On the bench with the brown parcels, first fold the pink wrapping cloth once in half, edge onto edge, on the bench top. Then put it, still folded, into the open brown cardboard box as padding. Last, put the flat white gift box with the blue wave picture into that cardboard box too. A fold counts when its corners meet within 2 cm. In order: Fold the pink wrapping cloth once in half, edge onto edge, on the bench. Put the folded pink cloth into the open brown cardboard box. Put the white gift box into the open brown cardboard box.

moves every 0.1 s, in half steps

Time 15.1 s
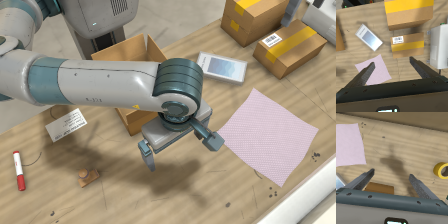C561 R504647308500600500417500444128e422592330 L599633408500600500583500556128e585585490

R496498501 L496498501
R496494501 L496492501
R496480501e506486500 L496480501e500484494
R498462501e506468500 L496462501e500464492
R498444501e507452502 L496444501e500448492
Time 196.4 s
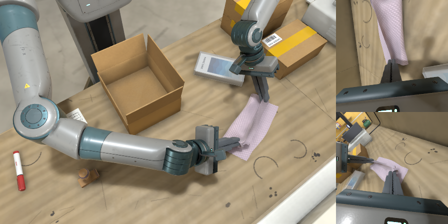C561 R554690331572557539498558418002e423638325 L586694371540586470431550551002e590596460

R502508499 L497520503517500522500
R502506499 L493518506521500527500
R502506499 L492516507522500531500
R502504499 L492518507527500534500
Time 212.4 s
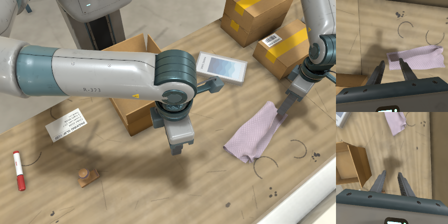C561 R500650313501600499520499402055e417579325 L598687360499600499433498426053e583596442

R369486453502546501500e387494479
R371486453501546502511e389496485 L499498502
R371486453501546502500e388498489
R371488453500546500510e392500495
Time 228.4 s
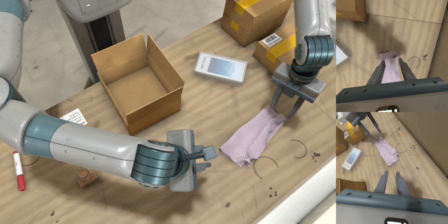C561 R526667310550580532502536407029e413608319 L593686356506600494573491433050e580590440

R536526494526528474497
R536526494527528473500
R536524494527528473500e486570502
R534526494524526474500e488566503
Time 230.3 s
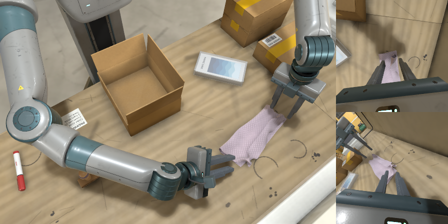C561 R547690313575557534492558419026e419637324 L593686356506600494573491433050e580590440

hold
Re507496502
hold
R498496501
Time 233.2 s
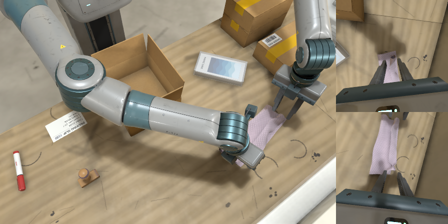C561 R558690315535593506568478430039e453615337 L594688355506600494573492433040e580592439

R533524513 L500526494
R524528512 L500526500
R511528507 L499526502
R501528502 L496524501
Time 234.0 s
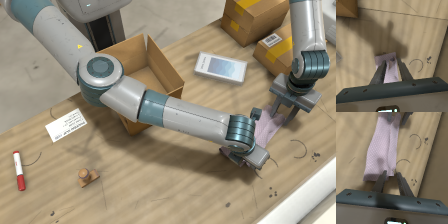C561 R563698317535594505569478431039e460621344 L595696354506600494573492432040e580597437

hold
hold
hold
L496498499
R494496502 L495498497
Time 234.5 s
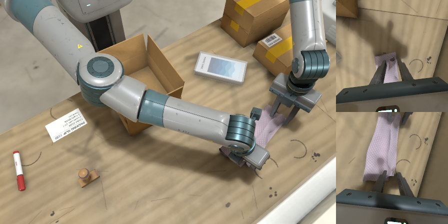C561 R563698317535594505569478431039e460621344 L595696354506600494573492433040e580597437

hold
L496496499
hold
hold
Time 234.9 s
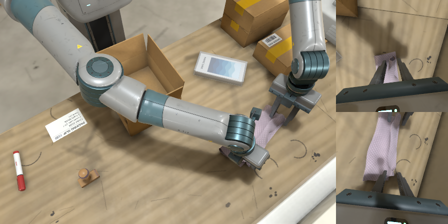C561 R563698317535594505569478431039e460621343 L594696353506600494573492432040e579597436

R493498504500500500489 L496498501499500498488
R492498507500500500477 L498498501499500498476
R490498507
R490498507500500500492 L498496499500500500492
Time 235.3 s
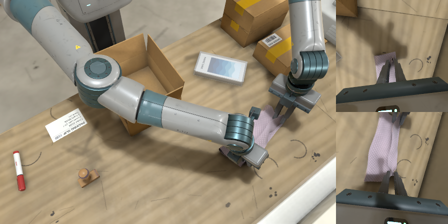C561 R562698317535594505569478431007e459621342 L595696353507600494573491432007e579596436

R490498507500500500492 L498498499500500500492
R492500507500500500495 L498498501500500500495
hold
hold
R496500501
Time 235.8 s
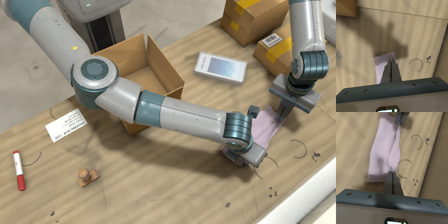C561 R562698318535594505569478431003e458621341 L595696353507600494573491432003e579597436

hold
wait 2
R494490502e504494505 L498486501497500497500
R490482503e500486500 L498478501491500492500e507490517
R485476500 L500472500488500487500e514492525
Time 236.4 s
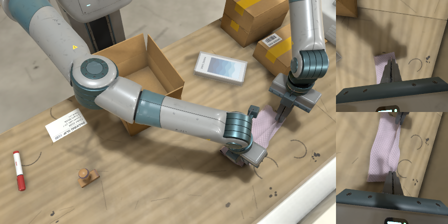C561 R562697318535594505569478431003e457619341 L595695353508599493573489433003e580595437

R481478499 L500474500485500486500e515492529
R478482496 L502480499485500486500e513498523
R475488495 L503484497485500486500e510498520
hold
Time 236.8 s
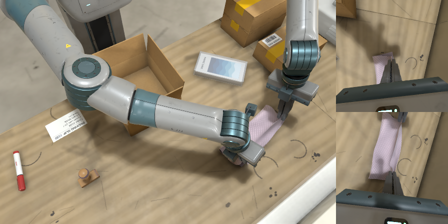C561 R559694317535594505569478431003e454616338 L595692353517597484572477434003e583593443

hold
R494496500
hold
hold
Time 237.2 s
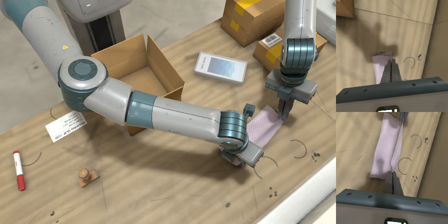C561 R558694317535594505569478431003e453616337 L596691353518597482571474435003e583593444

L499500502496500493500e502508501
L499500502490500486500e507510510
L499502502484500480500e513514523
L499504502478500475500e517524530
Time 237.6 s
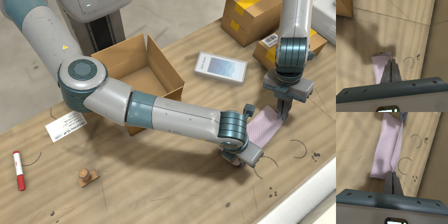C561 R558694317535594505569478431003e453616337 L596692353524594478569467436003e584594446

L499504502476500474500e519534530
L492506500478500475500e525574536
Re511502507 L494502500479500477500e528612546
Re511502507 L498504501479500479500e525632549
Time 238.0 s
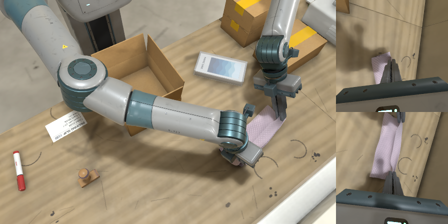C561 R557693317535594505569478431003e453616337 L595693353537587466563450441003e589604453

L503504503482500480500e515628544
L501506504485500484500e506612534
R494500502 L497508503487498485500e499598525
R492508502 L497512503488498487500e496584520
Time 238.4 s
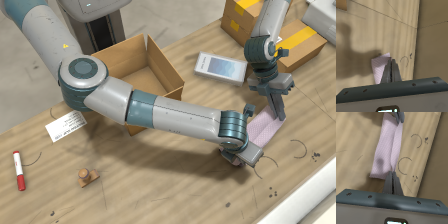C561 R558694317535594505569478431003e453616337 L595694353545579458558439446003e591623461

R492518502 L497512503488498487500e493576519
R493522504 L497514505488500489500e492566517
R495520504 L497510505491500490500e491558513
Le493536506
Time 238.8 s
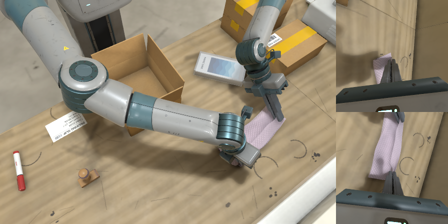C561 R557697318535594505569478431003e452618337 L595697353549573453554432451003e590635464

hold
R494500500
hold
hold
R494496502 L501494502
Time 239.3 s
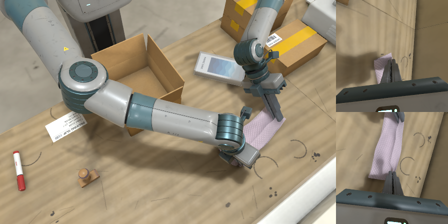C561 R557698318535593505569478431003e452618337 L595697354550572452553431451003e590637465

R495492504 L501490504e498510501
R493490506 L503488503e497516503
R493494506 L506494505e495524504
R493498504 L505498503e494522502
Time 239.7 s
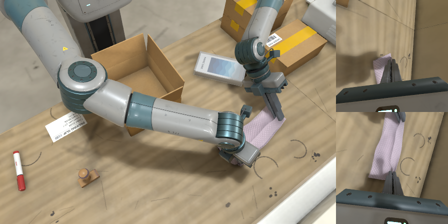C561 R557697318535594505569478431003e452617336 L596696354550572453553431451003e589639466

R494506502 L502506501e494524500
hold
L501502502499498498513
L502496499
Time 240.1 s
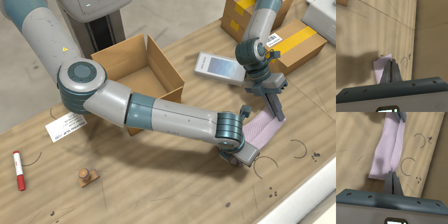C561 R557698319535594505569478431003e452618336 L596697354550572453553431451015e589641467

L501494498
L499492496
L496490501
L490484507
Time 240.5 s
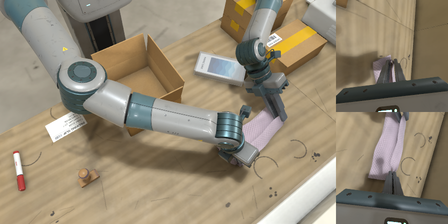C561 R557698318535594505569478431003e452618336 L597696354551572453553431452016e589641466

L485478513
L482474516
L481474514500500500504
L485474513506500505500
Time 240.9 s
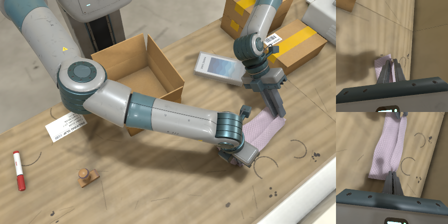C561 R557698318535594505569478431003e452618336 L594693356551572453553430452018e589640468

L487472512511500509509
L491464513518500518500
L493460512521500523503
L495462510522500525500
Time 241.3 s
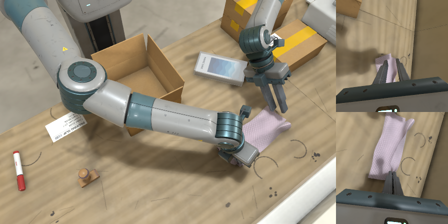C561 R557698318535594505569478431003e452618336 L593688358544580459559440446030e590635466

L494468508518500520500e502464479
L493480506
L495488504506500505500
hold
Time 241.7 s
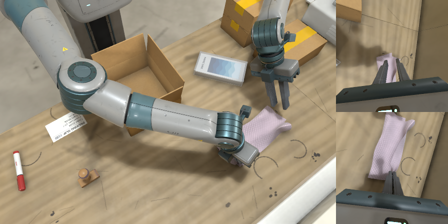C561 R557698318535594505569478431003e452618336 L592684359537586466564449442030e591630464

L498498501
hold
hold
hold
L501500496505504503506
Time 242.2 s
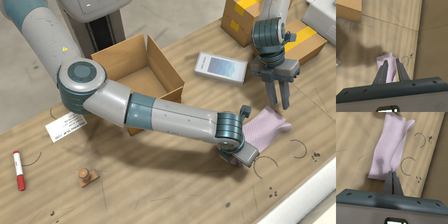C561 R557698318535594505569478431003e452618336 L592684359537587466564450441030e591630464

L503502491511508507519
L508504483519514513500
L508506477522520518512
L509508474527522521500
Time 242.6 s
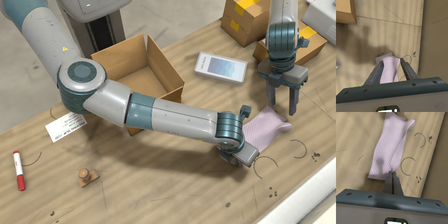C561 R557698318535594505569478431003e452618336 L594685356527593473562462431060e590629459

L511508474527524521513
L510508472529524521500
L512506471529524521511
L511506474527522521500
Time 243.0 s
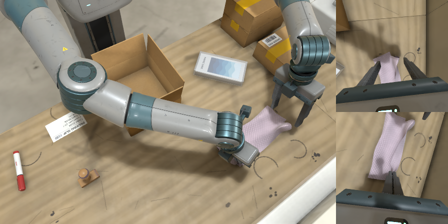C561 R557698318535594505569478431003e452618336 L597687351511599488554484418084e585626447

L510506476527520519505
L508502483521518515500
L503500489515514510500
L501498496
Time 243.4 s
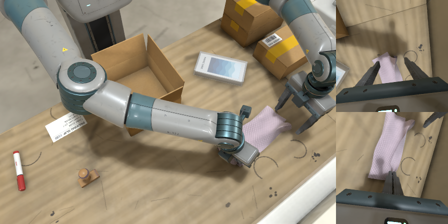C561 R557698318535594505569478431003e452618336 L598688348500600499546499411089e578623433

L499498498
hold
hold
L496502495500506500480
L497504490500512500460
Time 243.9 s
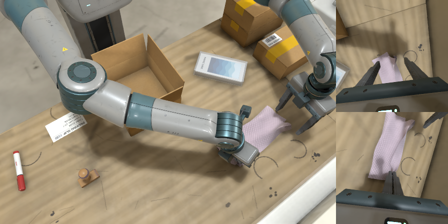C561 R557698318535594505569478431003e452618336 L598688348500600500545500411074e577623431

L496508487500518500471
L496510487499520498494
L497518490
L498526494500508500500
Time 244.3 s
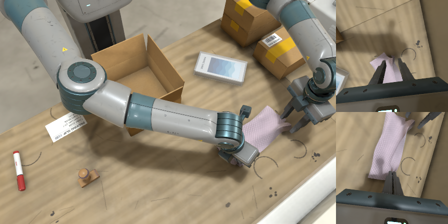C561 R557698318535594505569478431003e452618336 L598691345500600500536500407044e575623428

L497532497500502500500
L498532499
L496522501
hold
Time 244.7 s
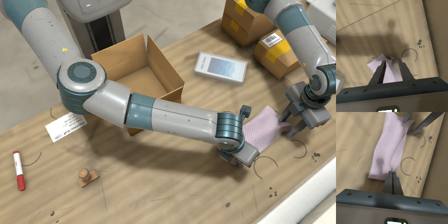C561 R557698318535594505569478431003e452618336 L598696345500600500535500406044e573626427

hold
L498498501500500500485
hold
hold
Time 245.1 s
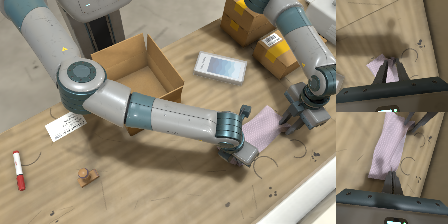C561 R557698318535594505569478431003e452618336 L598697345500600500535500406029e573626427

hold
L497496503500500500487
hold
L497498503500500500492
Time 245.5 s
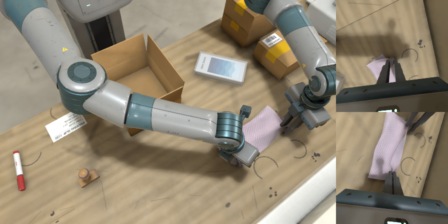C561 R557698318535594505569478431003e452618336 L598697345500600500535500406016e573626427

L496498501499500498492
L496498501499500498495
hold
hold
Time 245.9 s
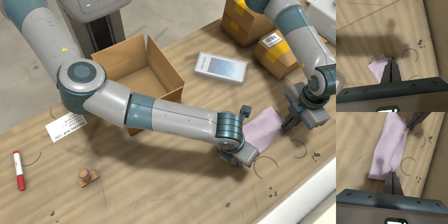C561 R557698318535594505569478431003e452618336 L598697345500600500535500406002e574626427

hold
hold
hold
L497488503498494499500
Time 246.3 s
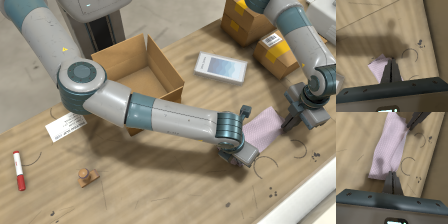C561 R557698318535594505569478431003e452618336 L598697345500600500535500406002e574626427

L496480507494486495500
L494476514491474492500
L491478519489466493500
L488486524488462493500
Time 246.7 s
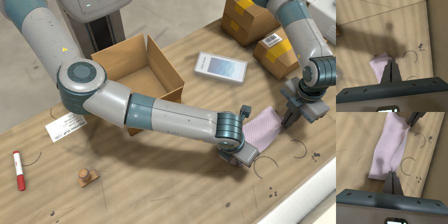C561 R557698318535594505569478431003e452618336 L598693347505600495549493413002e578626434

L490490528488460493500
L490496530488460495500
L492496528488462495500
L490498524491468497500
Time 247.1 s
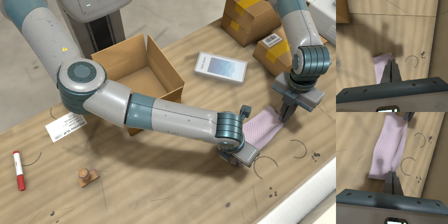C561 R557698319535594505569478431003e452618336 L596693352511599489567485427002e583628443

L492498517493476496500
hold
hold
hold
hold
